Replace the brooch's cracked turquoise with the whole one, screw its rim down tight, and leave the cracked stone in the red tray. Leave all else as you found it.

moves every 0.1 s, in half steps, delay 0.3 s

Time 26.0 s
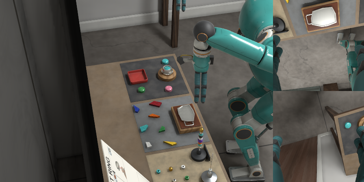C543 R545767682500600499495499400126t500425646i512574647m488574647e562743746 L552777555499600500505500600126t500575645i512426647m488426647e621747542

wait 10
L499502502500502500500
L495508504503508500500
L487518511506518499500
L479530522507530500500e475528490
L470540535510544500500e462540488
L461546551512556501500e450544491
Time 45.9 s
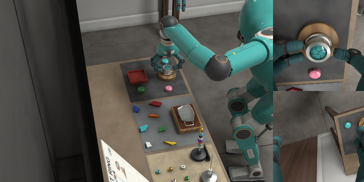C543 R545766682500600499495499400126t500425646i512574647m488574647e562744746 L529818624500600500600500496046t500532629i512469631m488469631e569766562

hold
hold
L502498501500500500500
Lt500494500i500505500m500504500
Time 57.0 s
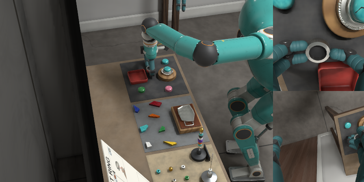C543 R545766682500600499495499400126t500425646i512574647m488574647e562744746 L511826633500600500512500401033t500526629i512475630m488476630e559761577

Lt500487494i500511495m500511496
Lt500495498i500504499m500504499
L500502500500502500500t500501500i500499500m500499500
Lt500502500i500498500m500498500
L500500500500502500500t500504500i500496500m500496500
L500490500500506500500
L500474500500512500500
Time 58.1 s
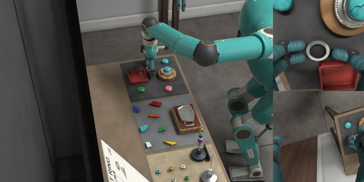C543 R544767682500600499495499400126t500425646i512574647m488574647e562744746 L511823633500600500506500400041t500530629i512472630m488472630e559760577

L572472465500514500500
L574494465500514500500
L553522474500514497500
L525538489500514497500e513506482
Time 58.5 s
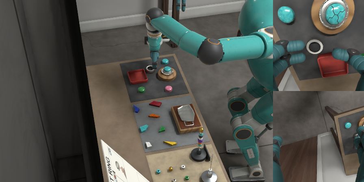C543 R544767683500600499495499400126t500425646i512574647m488574647e562744746 L517812630500600500495500400042t500530629i512471630m488471630e564755572

L507534497501514498500
L503522500500514500500
hold
L500504500
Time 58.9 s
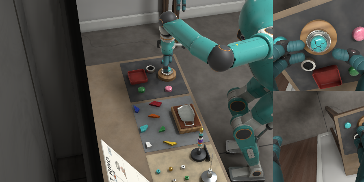C543 R545766682500600499495499400126t500425646i512574647m488574647e562744746 L528815624500600500484500401042t500530629i512471630m488471631e571756563

hold
hold
Lt500495501i500504501m500504500
Lt500494501m500505500
Li500505500m500505499
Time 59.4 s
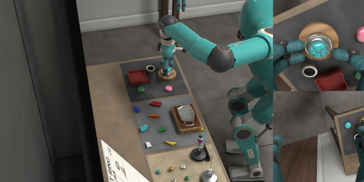C543 R545767682500600499495499400126t500425646i512574647m488574647e562744746 L529818624500600500478500402042t500530629i512471630m488471631e571756563

Lt500497500i500505500m500505500
L500500500500502500500i500505500m500505500
Lt500498500i500505500m500505500
Lt500498500i500505500m500505500
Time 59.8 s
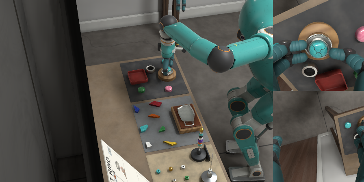C543 R545767682500600499495499400126t500425646i512574647m488574647e562744746 L528818624500600500478500402034t500525630i512474631m488475631e571756563

Lt500497500i500505500m500505500
Lt500496500i500505500m500505500
Lt500496500i500505500m500505500
Lt500500499i500501499m500501499
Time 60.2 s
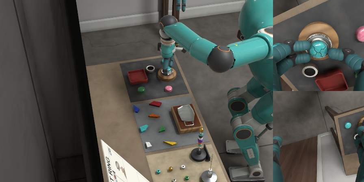C543 R545767682500600499495499400126t500425646i512574647m488574647e562744746 L528818624500600500477500403025t500523630i512481631m488481631e571757563

Lt500498498i500502498m500502498
Lt500496496i500504497m500504497
hold
Lt500494498i500506498m500505498
hold
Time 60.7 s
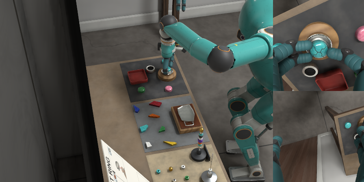C543 R545767682500600499495499400126t500425646i512574647m488574647e562744746 L529818624500600500477500403022t500522630i512483631m488483631e571757563

hold
L500492500500506500500
L497484500500512500500
L484476498500514500500
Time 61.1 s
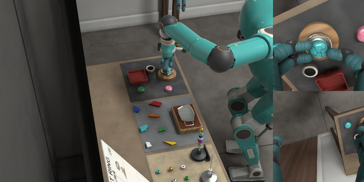C543 R545767682500600499495499400126t500425646i512574647m488574647e562744746 L529818624500600500477500403022t500521630i512483631m488483631e571757563

L466474496500516500500
L437486492500516500500
L413500487500514500500
L400508485500514500500
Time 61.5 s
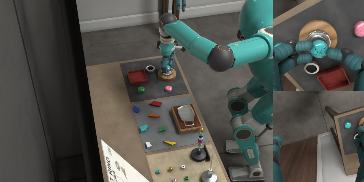C543 R545766682500600499495499400126t500425646i512574647m488574647e562744746 L527815624500600500471500404021t500521630i512483631m488483631e570756564

L399508487500516500500
L412510489499516502500
L431512490499514502500
L460518494500514503500
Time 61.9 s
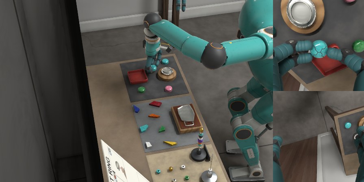C543 R544767682500600499495499400126t500425646i512574647m488574647e562744746 L510813622501600500460500408021t500522630i512483631m488483631e564758571

L487522498500514503500
L498516499
L500504500499504502500
hold
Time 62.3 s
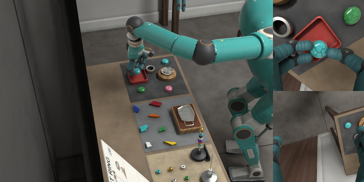C543 R544767683500600499495499400126t500425646i512574647m488574647e562744746 L496816620501600500450501413021t500522630i512483631m488483631e558762579

hold
L500516500e500500500
L502530501
L502528501
